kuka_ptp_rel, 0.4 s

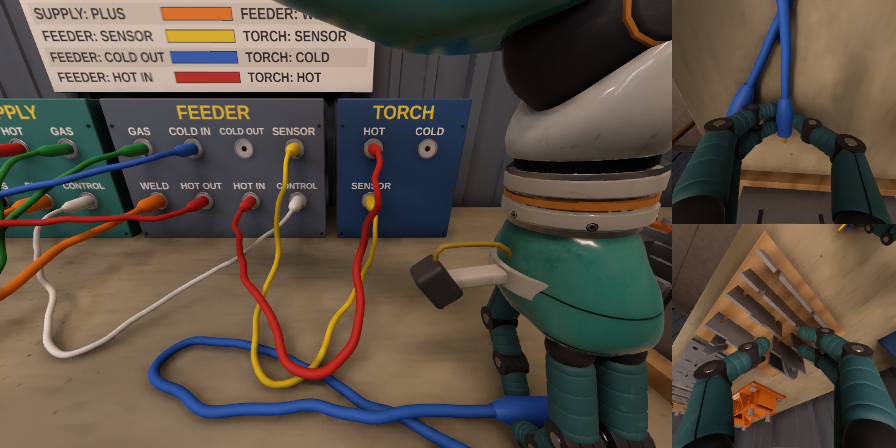R joints 108 101 -87 139 96 -84 11, 333 -323 179, 15 -13 -98, 66 75 0, 31, tips 0 -25 145, 12 23 146, -12 23 146. L joints 106 14 -93 94 95 -62 -82, 320 -142 17, -5 -12 -99, 100 -4 -5, 12, tips 0 15 144, 12 -14 145, -12 -13 146. Torso joints 473. Base. Head 0 23. Camera 200 0 212, 92 0 -39, 0 -100 0

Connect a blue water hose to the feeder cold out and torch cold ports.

R: PTP_REL {A1 0.02, A2 -0.09, A3 0.01, A4 0.07, A5 0.00, A6 -0.04, A7 0.15}
R: GRIP(31.3)
L: PTP_REL {A1 0.79, A2 1.77, A3 1.10, A4 2.20, A5 0.17, A6 -0.17, A7 0.76}
L: GRIP(0.0)
